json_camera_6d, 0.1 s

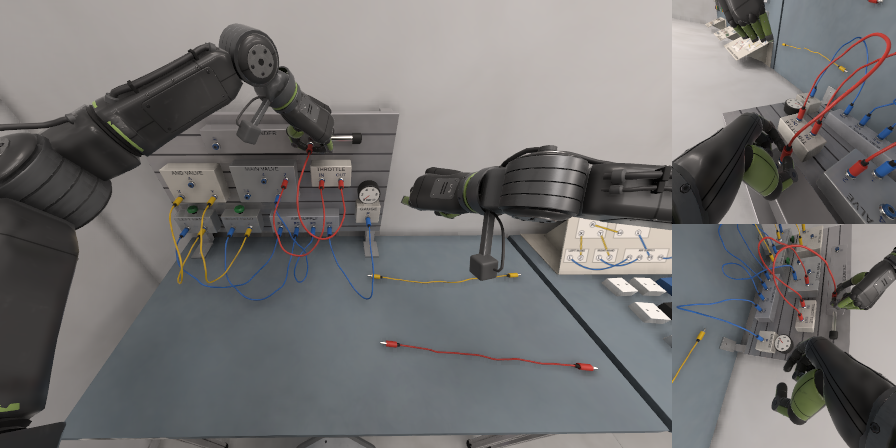R 195 -30 465, 35 14 93, -87 -31 38, 8, tips 17 30 107, 18 64 108, 6 43 74, -10 41 65, -21 39 59. L -57 -175 522, -16 14 98, -97 -22 -13, 3, tips 21 -32 107, 19 -56 109, 6 -45 63, -10 -43 56, -22 -42 51. Base. Head 0 40. Camera 1442, 0 -76 -65
{"right": {"position": [0.195, -0.030, 0.465], "rotation": [-0.346, 0.938, -0.016, -0.871, -0.314, 0.377], "gripper": 0.008, "thumb": [0.017, 0.030, 0.107], "index": [0.018, 0.064, 0.108], "middle": [0.006, 0.043, 0.074], "ring": [-0.010, 0.041, 0.065], "little": [-0.021, 0.039, 0.059]}, "left": {"position": [-0.057, -0.175, 0.522], "rotation": [-0.198, 0.965, -0.169, -0.966, -0.222, -0.131], "gripper": 0.003, "thumb": [0.021, -0.032, 0.107], "index": [0.019, -0.056, 0.109], "middle": [0.006, -0.045, 0.063], "ring": [-0.010, -0.043, 0.056], "little": [-0.022, -0.042, 0.051]}, "base": [0.000, 0.000, 0.000], "head": [-0.001, 0.700]}

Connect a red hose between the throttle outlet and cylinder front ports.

{"right": {"position": [0.195, -0.030, 0.465], "rotation": [-0.346, 0.938, -0.016, -0.871, -0.315, 0.376], "gripper": 0.009, "thumb": [0.017, 0.030, 0.107], "index": [0.017, 0.064, 0.108], "middle": [0.006, 0.043, 0.074], "ring": [-0.010, 0.041, 0.065], "little": [-0.021, 0.039, 0.059]}, "left": {"position": [-0.057, -0.172, 0.520], "rotation": [-0.200, 0.965, -0.172, -0.966, -0.224, -0.132], "gripper": 0.001, "thumb": [0.020, -0.049, 0.097], "index": [0.022, -0.037, 0.095], "middle": [0.006, -0.045, 0.063], "ring": [-0.011, -0.043, 0.056], "little": [-0.022, -0.042, 0.051]}, "base": [0.000, 0.000, 0.000], "head": [0.000, 0.700]}
